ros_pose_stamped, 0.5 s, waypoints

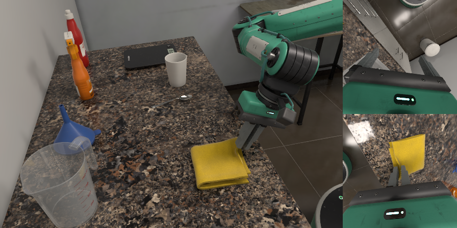R 506 -479 65, 25 -29 -92, 60 -70 38, 8. L 565 -109 271, 0 0 -100, 0 100 0, 110. Camera 977 -306 532, -62 -50 -61, -57 81 -8
right_pose: {position: {x: 0.5057, y: -0.4788, z: 0.0650}, orientation: {x: 0.919, y: 0.342, z: 0.069, w: 0.182}}
right_gripper: {position: 0.0084}
left_pose: {position: {x: 0.5645, y: -0.1087, z: 0.2710}, orientation: {x: 0.000, y: -1.000, z: -0.001, w: 0.001}}
left_gripper: {position: 0.1100}

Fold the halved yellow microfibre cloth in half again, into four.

right_pose: {position: {x: 0.4971, y: -0.5025, z: 0.0516}, orientation: {x: 0.937, y: 0.350, z: 0.005, w: 0.019}}
right_gripper: {position: 0.0092}
left_pose: {position: {x: 0.5644, y: -0.1089, z: 0.2710}, orientation: {x: 0.000, y: -1.000, z: -0.001, w: 0.000}}
